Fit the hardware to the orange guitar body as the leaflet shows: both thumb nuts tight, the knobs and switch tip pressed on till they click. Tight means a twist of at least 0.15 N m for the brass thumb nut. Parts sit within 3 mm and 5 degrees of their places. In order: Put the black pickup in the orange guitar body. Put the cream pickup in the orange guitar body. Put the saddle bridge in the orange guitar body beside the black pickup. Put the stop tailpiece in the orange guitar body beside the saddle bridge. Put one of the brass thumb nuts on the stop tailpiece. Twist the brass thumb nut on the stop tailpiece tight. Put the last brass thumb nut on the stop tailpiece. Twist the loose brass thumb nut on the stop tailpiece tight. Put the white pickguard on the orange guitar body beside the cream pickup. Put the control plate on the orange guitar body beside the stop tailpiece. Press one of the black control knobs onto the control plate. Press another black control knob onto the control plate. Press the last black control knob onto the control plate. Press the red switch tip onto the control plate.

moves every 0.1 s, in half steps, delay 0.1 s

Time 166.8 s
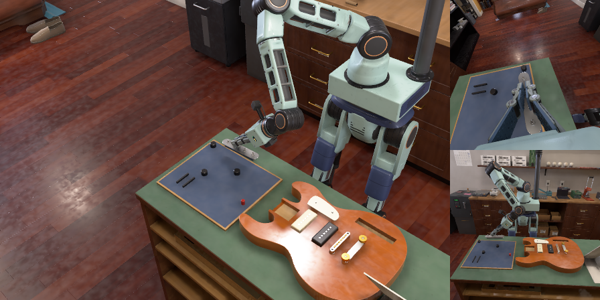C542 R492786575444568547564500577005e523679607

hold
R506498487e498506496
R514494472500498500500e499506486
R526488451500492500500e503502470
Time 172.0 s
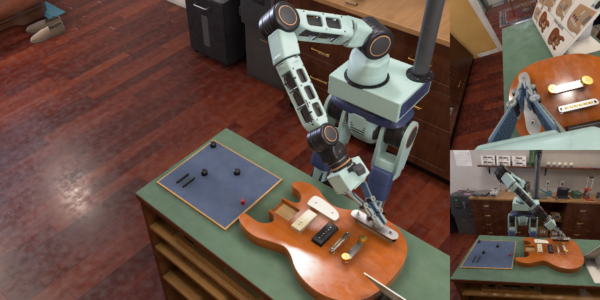C542 R590786485552569449430500428005e527683584

hold
hold
hold
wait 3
R500500500499500499500
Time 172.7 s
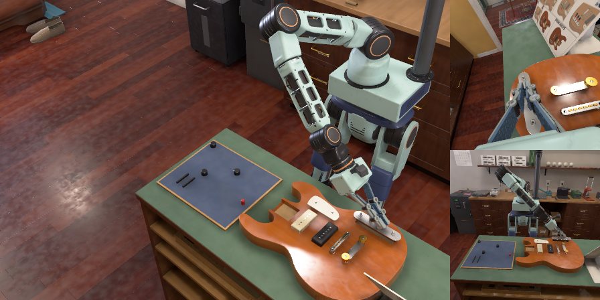C542 R591787484552568449430500428005e527684583

R499502501497500497500
R497504500497500497500
R499504499497500497500
R500502500
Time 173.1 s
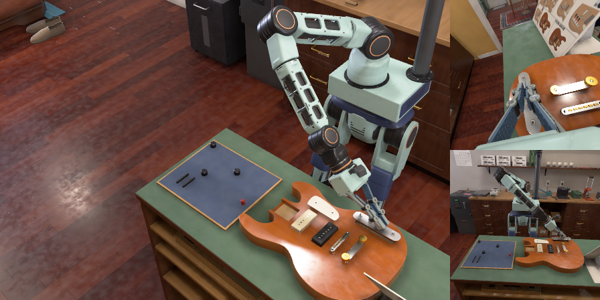C542 R591788484553567448430500428005e526686584

hold
hold
R500500500
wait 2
R500502500
R500506500
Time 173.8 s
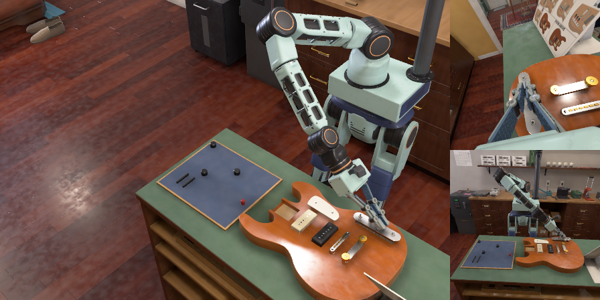C542 R591788484554566448430500428005e525687584

R499508501
R497506503501500501500
R499504501503500503500
R501506499504500504500
